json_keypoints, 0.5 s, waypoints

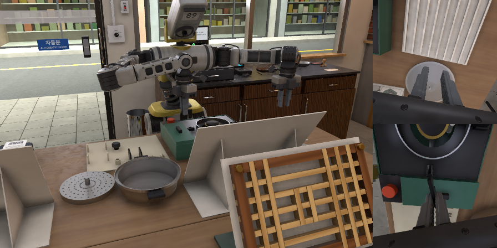R 344 -83 158, 0 0 -100, 95 30 0, 5. L 432 333 174, -1 0 -100, 1 100 0, 24. Base. Camera 1477 -443 564, -89 29 -36, 31 95 -1
{"right": {"points": [344.1, -82.4, 277.7, 332.1, -86.5, 157.7, 356.3, -79.0, 157.7]}, "left": {"points": [432.4, 333.0, 293.8, 432.0, 355.3, 173.9, 431.5, 311.5, 173.7]}, "base": [0.0, 0.0, 0.000]}

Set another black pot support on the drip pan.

{"right": {"points": [330.5, -41.1, 261.6, 318.3, -41.0, 141.6, 342.8, -40.9, 141.6]}, "left": {"points": [432.4, 333.1, 293.8, 432.1, 355.4, 173.9, 431.5, 311.6, 173.8]}}
